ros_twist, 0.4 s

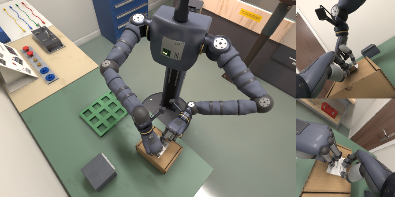R 598 119 94, -4 -7 -100, 52 85 -9, 16, tips 15 31 124, 24 62 126, 6 62 125, -10 41 67, -21 39 60. L 548 145 99, 70 -20 -69, -67 17 -73, 0, tips 15 -40 124, 25 -49 125, 7 -50 125, -10 -43 56, -22 -42 51. Base. Camera 849 200 896, -51 -24 -82, -43 90 1

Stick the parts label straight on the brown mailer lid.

right_twist: {linear: {x: 0.001, y: 0.002, z: -0.024}, angular: {x: 0.00, y: 0.00, z: 0.00}}
right_gripper: {position: 0.016}
right_thumb: {thumb_x: 0.000, thumb_y: 0.000, thumb_z: 0.000}
right_index: {index_x: 0.000, index_y: 0.000, index_z: 0.000}
right_middle: {middle_x: 0.000, middle_y: 0.000, middle_z: 0.000}
right_ring: {ring_x: 0.000, ring_y: 0.000, ring_z: 0.000}
right_little: {little_x: 0.000, little_y: 0.000, little_z: 0.000}
left_twist: {linear: {x: 0.000, y: 0.000, z: 0.000}, angular: {x: 0.00, y: 0.00, z: 0.00}}
left_gripper: {position: 0.000}
left_thumb: {thumb_x: 0.000, thumb_y: 0.000, thumb_z: 0.000}
left_index: {index_x: 0.000, index_y: 0.000, index_z: 0.000}
left_middle: {middle_x: 0.000, middle_y: 0.000, middle_z: 0.000}
left_ring: {ring_x: 0.000, ring_y: 0.000, ring_z: 0.000}
left_little: {little_x: 0.000, little_y: 0.000, little_z: 0.000}
cmd_vel: {linear: {x: 0.000, y: 0.000}, angular: {z: 0.000}}
